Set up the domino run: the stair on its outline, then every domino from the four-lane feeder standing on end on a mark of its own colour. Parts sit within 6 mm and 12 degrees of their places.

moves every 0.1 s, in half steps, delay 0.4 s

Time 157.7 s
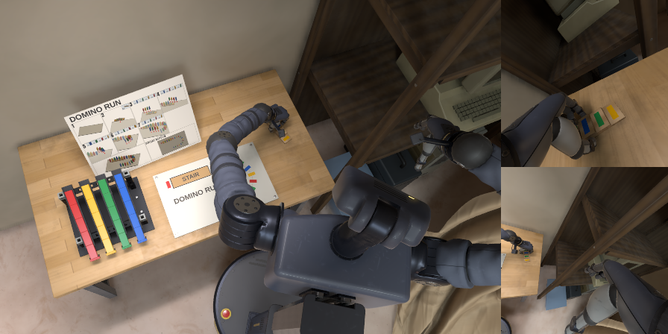C566 R627719366500600500517500598096t515488623i521606624m504606625r487607622l472604602e681667285 L560863453500600500423500436025t515481624i515427625m506456574r490460566l478461559e503772383

Lt501487498i501515497m500500497r500500497l501500497
Lt501485497i502515497m500500497r500500497
L500494500t501484497i502515497m500500497r500500497l501499497
L500488500m500500497r500500497
L495476497500494500500m500500497r500500497l500500498e478466514
L484466492499484502500m500500497r500500497l500500498e460446519
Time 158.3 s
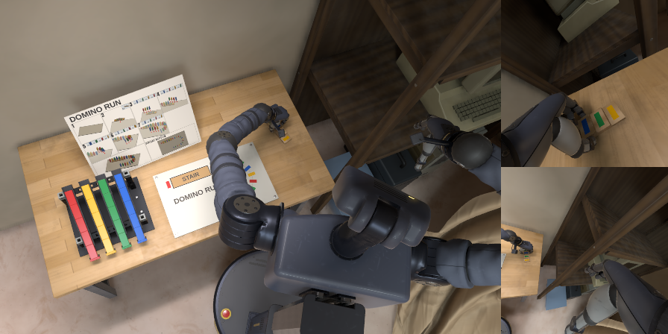C566 R627719366500600500517500598096t515488623i521606624m504606625r487607622l472604602e681667285 L559863453500600500423500436022t515480624i515430625m506456572r490460564l479461557e503772383

L467466480500476500500e438452508
L453476464500474500500m500500497r500499497l500499498e424472488
L441482456498472499500
L426488447498470499500m500500497l500499498
L412490438500468500500m500499498r499499499
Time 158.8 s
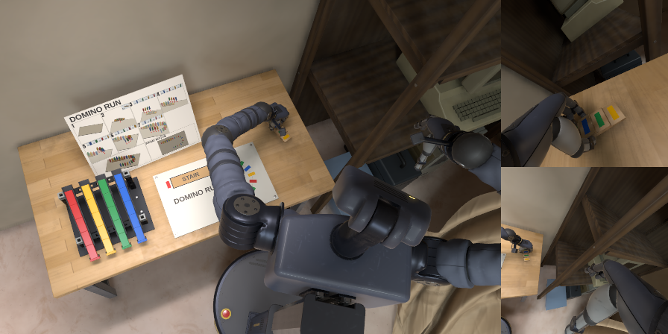C566 R628719366500600500517500598096t515488623i521606624m504606625r487607622l472604602e681667285 L557857452499600500428500430022t515479624i516430625m506456568r490460560l479460554e494764386

L407492435500468500500
L407494435501468498500
L405496435500468500500m500499499r500498499
L405496435500468500500
L405498435500468500500
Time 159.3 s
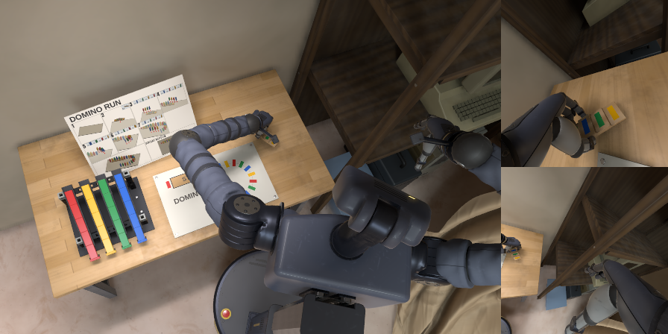C566 R627719366500600500517500598096t515488623i521606624m504606625r487607622l472604602e682667285 L538853438500600500450500413022t515479624i516430625m506456564r490459557l478459551e469764372

L406498433500468500500
L406498433498468499500e450462443
L406498433498468499500
L408498434499468502500
L409498436499468502500
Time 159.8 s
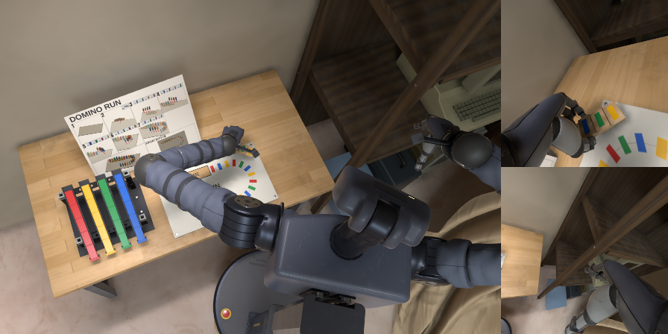C566 R627719366500600500517500598096t515488623i521606624m504606625r487607622l472604602e682667285 L512852420500600501479501402022t515479624i516430625m506455563r490457556l478459551e450761351

L415502442500468500500
L424508446500468500500
L440516458498468499500
L457520470498470499500
L476522484500472500500
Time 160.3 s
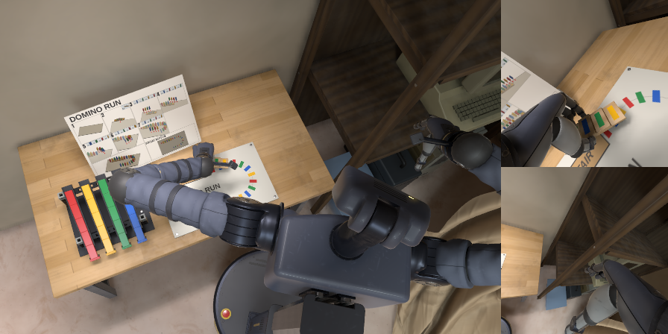C566 R627719366500600500517500598096t515488623i521606624m504606625r487607622l472604602e681667285 L486851402500600501509501400022t515479624i516430625m506455563r490457556l478459551e440749338

L492518494499474502500
L501510498499484502500
Lt502484497
hold
hold
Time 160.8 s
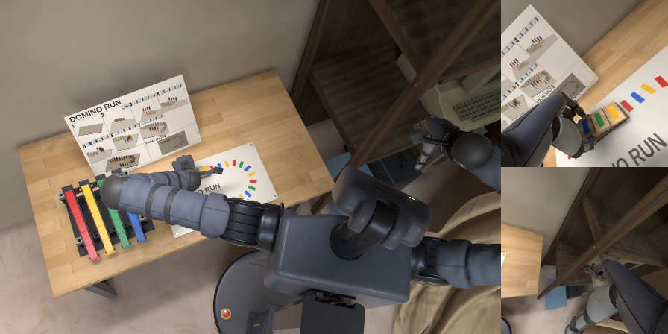C566 R627719366500600500517500598096t515488623i521606624m504606625r487607622l472604602e681667285 L474856394501600501537500407022t515479624i516430625m506455563r490457556l478459551e440749336

L500500500
Le500506491
Le498510481
Le499516475
Le500518473
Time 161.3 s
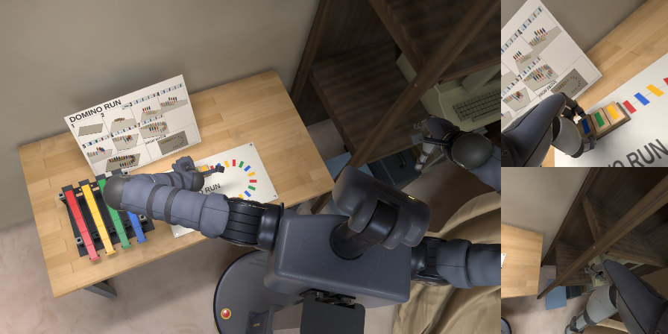C566 R627719366500600500517500598096t515488623i521606624m504606625r487607622l472604602e681667285 L474857393500600500541500409022t516479624i516430625m506455563r490457556l478459551e440750336

Le500518473
Le500520471
Le502522468
Le504526464
Le506530459
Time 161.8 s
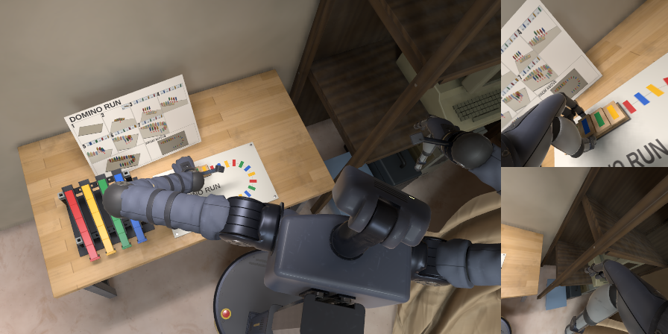C566 R627719366500600500517500598096t515488623i521606624m504606625r487607622l472604602e681667285 L474857393500600500541500409022t516479624i516430625m506455563r490457556l478459551e440754330

Le510534456
Le514540451
Le521546448
Le526548446
Le533552445
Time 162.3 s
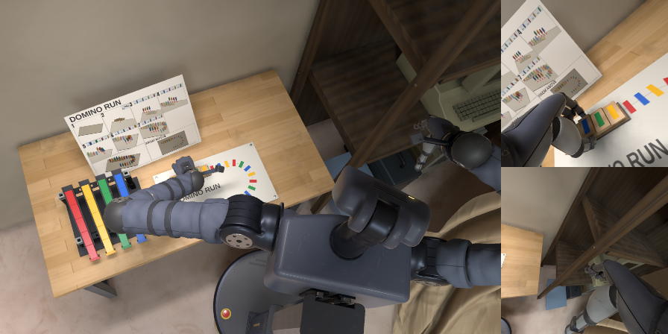C566 R627719366500600500517500598096t515488623i521606624m504606625r487607622l472604602e681667285 L474857394500600500541500409022t516479624i516430625m506455563r490457556l478459551e441762320

Le540556444
Le547556447
Le555558451
Le561558456
Le566556460
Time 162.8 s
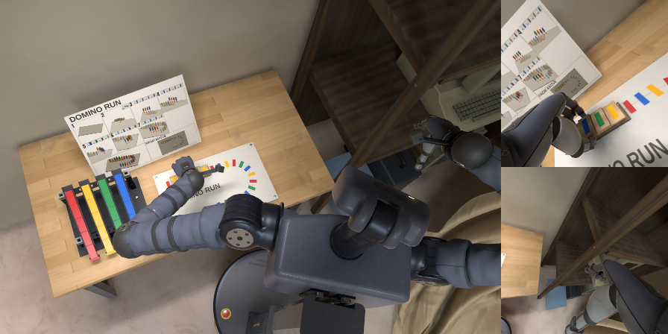C566 R627719366500600500517500598096t515488623i521606624m504606625r487607622l472604602e681667285 L474857394500600500541500409022t516479624i516430625m506455563r490457556l478459551e449775305

Le571554467
Le577554473
Le581552479
Le585548485
Le589544494
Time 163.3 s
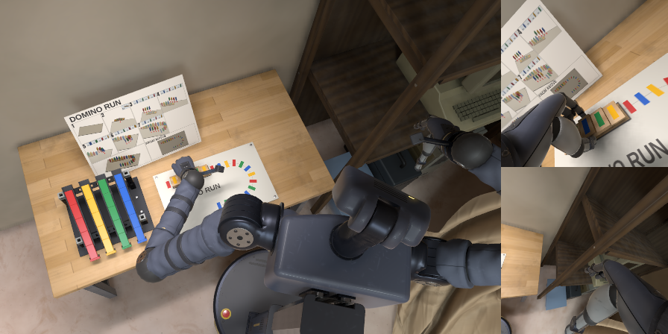C566 R627719366500600500517500598096t515488623i521606624m504606625r487607622l472604602e681667285 L474857394500600500541500409022t516479624i516430625m506455563r490457556l478459551e466790294

Le578536500
hold
L501500498
hold
hold
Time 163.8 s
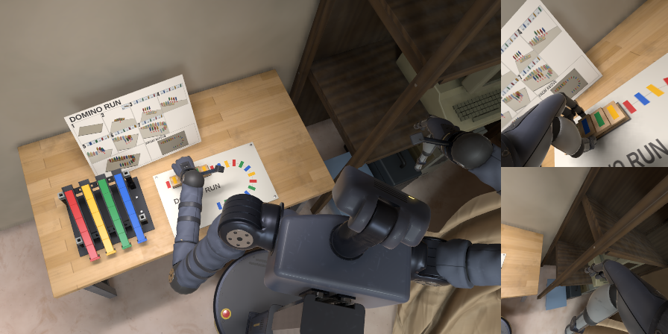C566 R627719366500600500517500598096t515488623i521606624m504606625r487607622l472604602e681667285 L474857394500600500541500409022t516479624i516430625m506455563r490457556l478459551e484801291

hold
L501506503
L501514503
L501516503
L503516504500502500500
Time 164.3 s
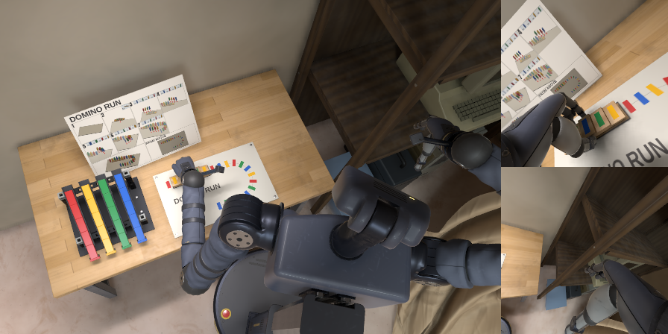C566 R627719366500600500517500598096t515488623i521606624m504606625r487607622l472604602e681667285 L474857393500600500541500409022t516479624i516430625m506455563r490457556l478459551e489803291

L503514504
L501510503
hold
L500502500
hold
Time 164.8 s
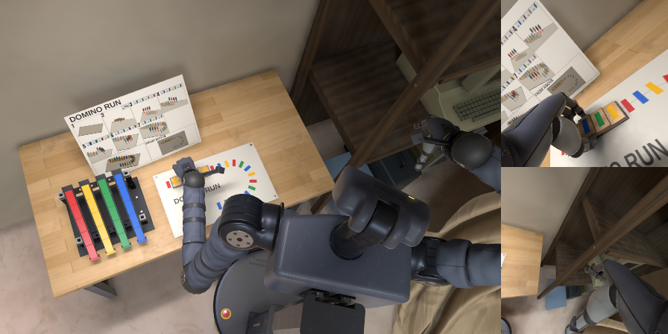C566 R627719366500600500517500598096t515488623i521606624m504606625r487607622l472604602e681667285 L474860394500600500540500408022t516479624i516430625m506455563r490457556l478459551e489803292

hold
Lt501492499i501508499
Lt499500500i500501500
Lt500502500i500499500
Lt500503500i500497500
Lt500503500i500496500
L500502500t500507500i500492500m500501503r500501502l500501501
Lt500505500i500493500m500501506r500500504l501503503
Lr500501504l500502505
Lm500500506r500503504
